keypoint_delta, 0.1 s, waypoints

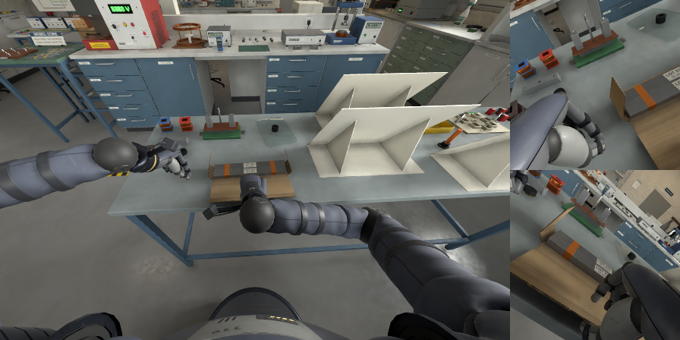R -25 486 316, -3 96 27, -8 -27 96, 16, tips 15 26 124, 15 69 125, 7 44 74, -10 40 66, -21 39 60. L -222 432 358, 30 95 -2, 9 -5 -99, 0, tips 15 -42 124, 18 -52 126, 7 -44 71, -9 -40 63, -21 -39 57. Base. Head 0 49. Camera 517, 0 75 66, 100 0 0

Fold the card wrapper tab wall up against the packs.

R502510482495488544496481532t500502501i499500500m500500499r500500500l500500499 L552527490503498486502501495t500497499i499504499m500500496r499499497l500499497 B500500500 E498500
